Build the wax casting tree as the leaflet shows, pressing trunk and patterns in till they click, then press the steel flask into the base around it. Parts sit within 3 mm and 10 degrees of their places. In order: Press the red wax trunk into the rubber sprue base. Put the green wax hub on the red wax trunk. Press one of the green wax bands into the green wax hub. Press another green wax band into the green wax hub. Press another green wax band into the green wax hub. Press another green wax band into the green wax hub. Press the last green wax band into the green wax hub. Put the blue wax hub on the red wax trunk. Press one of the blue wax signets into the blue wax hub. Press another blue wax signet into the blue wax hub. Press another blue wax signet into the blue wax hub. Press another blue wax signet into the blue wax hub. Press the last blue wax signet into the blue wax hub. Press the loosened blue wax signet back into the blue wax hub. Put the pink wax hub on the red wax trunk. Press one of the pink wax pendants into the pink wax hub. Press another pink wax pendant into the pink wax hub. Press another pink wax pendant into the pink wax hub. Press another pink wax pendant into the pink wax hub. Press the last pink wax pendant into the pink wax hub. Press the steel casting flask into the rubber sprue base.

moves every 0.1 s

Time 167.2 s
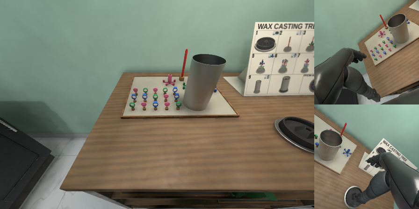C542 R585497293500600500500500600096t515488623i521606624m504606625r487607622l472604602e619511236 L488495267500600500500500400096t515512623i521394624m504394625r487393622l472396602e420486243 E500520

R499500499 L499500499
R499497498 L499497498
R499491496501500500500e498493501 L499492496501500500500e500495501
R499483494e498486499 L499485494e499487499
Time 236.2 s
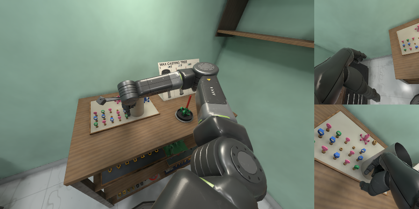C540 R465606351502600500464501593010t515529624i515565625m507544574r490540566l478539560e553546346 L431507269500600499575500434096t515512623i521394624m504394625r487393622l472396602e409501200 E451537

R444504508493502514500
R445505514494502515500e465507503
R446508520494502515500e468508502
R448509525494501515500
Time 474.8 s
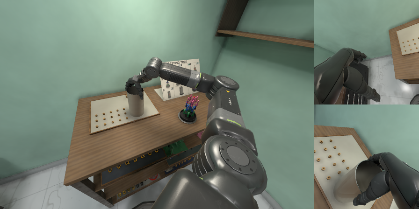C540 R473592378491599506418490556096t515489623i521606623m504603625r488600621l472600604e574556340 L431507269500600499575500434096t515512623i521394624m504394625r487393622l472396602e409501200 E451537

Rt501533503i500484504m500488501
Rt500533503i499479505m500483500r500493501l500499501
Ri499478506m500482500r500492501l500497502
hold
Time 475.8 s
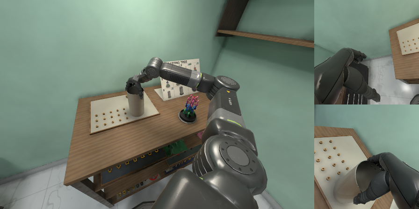C540 R473591378491599506418489556096t516491624i522607624m504601626r487598622l472597606e574556339 L431507269500600499575499434096t515512623i521394624m504394625r487393622l472396602e409501200 E451537

R500483498t499534503m500485499
R499478497
R500480498
R500487498
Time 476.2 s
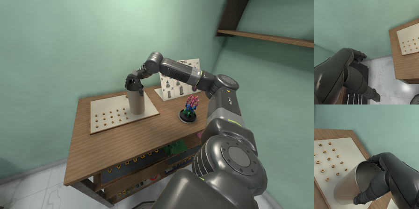C540 R473585378491599506418490556096t515491624i522607624m504601626r487598622l472597606e573555340 L431507269500600499575500434096t515512623i521394624m504394625r487393622l472396602e409501199 E451537

hold
hold
R503490498
R508484497
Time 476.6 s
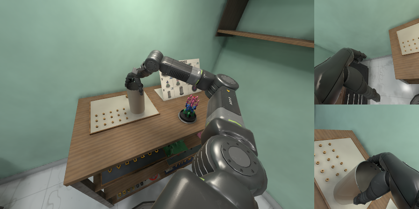C540 R473584378491599505418490556096t515491624i522606624m504601626r487598622l472597606e573555340 L431507269500600499575500434096t515512623i521394624m504394625r487393622l472396602e409501199 E451537

R521478496
R534477494
R545473493
R550470492500500501500
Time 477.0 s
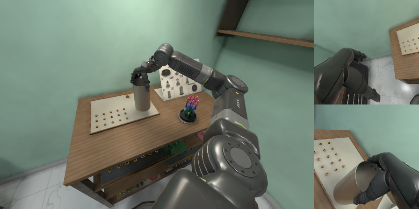C540 R485575377491599506418489557096t515491624i522606624m504601626r487598622l472597606e581554336 L431507269500600499575499434096t515512623i521394624m504394625r487393622l472396602e409501199 E451537

R551469491t499534503i497480504r502495501
R551467491
R551466491
R551465492t498533503i498485503m502485500r503494501
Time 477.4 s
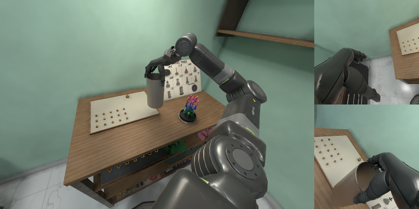C540 R502566374490599506418488557094t515492624i521602625m503601625r487599622l472597606e593556327 L431507269500600499575499434096t515512623i521394624m504394625r487393622l472396602e409501199 E451537

R550465493
R550465494500500500500
R551466494e507504494
R552469495500499500500e504504496
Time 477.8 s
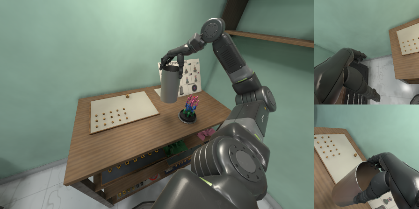C540 R522553372489599506419488557095t515492624i522603625m504601626r487599622l472597606e598557322 L431507269500600499575499434096t515512623i521394624m504394625r487393622l472396602e409501199 E451537

R554471496500499500500e502505498
R555474498e501503499
R557480499500500500500e501503499
R557487500e502503498
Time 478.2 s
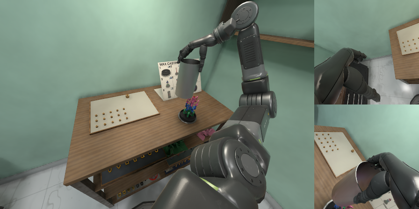C540 R545542372488599506418487556095t515493624i522603625m504601626r487599622l472597606e600559320 L431507269500600499575500434096t515512623i521394624m504394625r487393622l472396602e409501199 E451537

R550495501
R539502502
R522508501
R509512499
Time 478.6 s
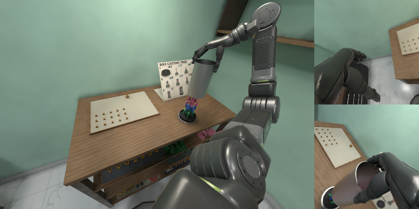C540 R561543373488599506418487556095t515492624i522603625m504601626r487599622l472597606e603562317 L431507269500600499575500434096t515512623i521394624m504394625r487393622l472396602e409501199 E451537

R501508498t497532503i496485503
hold
hold
hold
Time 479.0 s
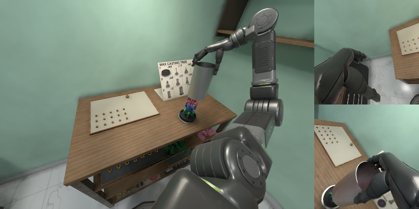C540 R562546373488599506418487556095t515492624i521603625m504602626r487600622l472597606e604563315 L431507269500600499575500434096t515512623i521394624m504394625r487393622l472396602e409501199 E451537

hold
hold
R499497498
hold
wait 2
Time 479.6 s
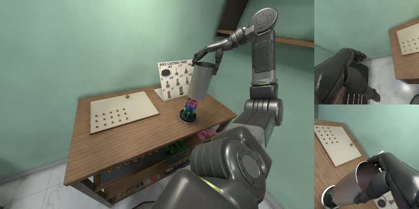C540 R561546373489599506418487556095t515492624i521603625m504602626r487600622l472597606e604562315 L431507269500600499575500434096t515512623i521394624m504394625r487393622l472396602e409501199 E451537

R500497496502499501500t499531503m501484500r503493501
R500496495503498502500
R501496495504498503500
R500496495503498502500
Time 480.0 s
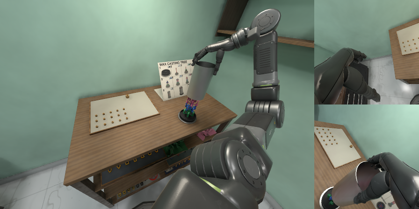C540 R561545372486599509417483554095t515492624i521603625m504602626r488600622l472597606e605563314 L431507269500600499575500434096t515512623i521394624m504394625r487393622l472396602e409501199 E451537

R500496496
R500496497501499501500
hold
hold
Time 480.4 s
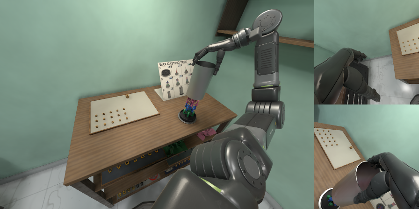C540 R561545372485598510417482553095t515492624i521603625m504601626r488600622l472597606e605564313 L431507269500600499575500434096t515512623i521394624m504394625r487393622l472396602e409501199 E451537

hold
R500505498501500499500
R500513498
R500524498501501499500
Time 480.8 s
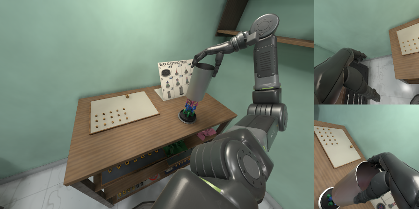C540 R561549372485598510417482552095t515492624i521603625m504601626r488600622l472597606e606565312 L431507269500600499575500434096t515512623i521394624m504394625r487393622l472396602e409501199 E451537

R500532498
R501537498e509516481
R501538498
R500537498
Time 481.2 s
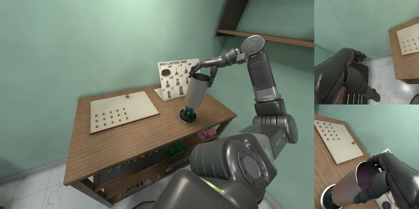C540 R561562372486598511417482553095t515492624i521603625m504601626r488600622l472597606e610571303 L431507269500600499575499434096t515512623i521394624m504394625r487393622l472396602e409501200 E451537

R500537498
R500537498
R500536498t497530503i496486503m501483500e503513486
R500530498e501511491
